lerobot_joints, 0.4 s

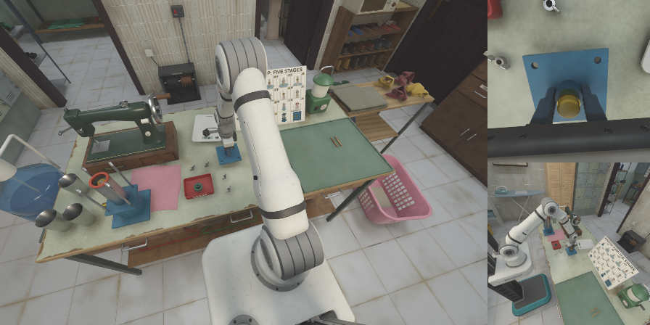R joints -3 48 103 0 29 -85, 594 24 60, 0 0 -100, 100 -4 0, 36. Torso joints 580. Base. Camera -5 128 801, 56 -17 -81, -30 -96 0
{"j1.pos": -2.7, "j2.pos": 47.9, "j3.pos": 103.3, "j4.pos": -0.2, "j5.pos": 28.9, "j6.pos": -85.0, "grip.pos": 32, "t1.pos": 579.9, "forward.pos": 0.0, "left.pos": 0.0, "turn_left.pos": 0.0}

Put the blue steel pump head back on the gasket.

{"j1.pos": -9.0, "j2.pos": 41.7, "j3.pos": 106.4, "j4.pos": -0.2, "j5.pos": 31.8, "j6.pos": -78.6, "grip.pos": 0, "t1.pos": 580.3, "forward.pos": 0.1, "left.pos": 0.0, "turn_left.pos": 0.0}
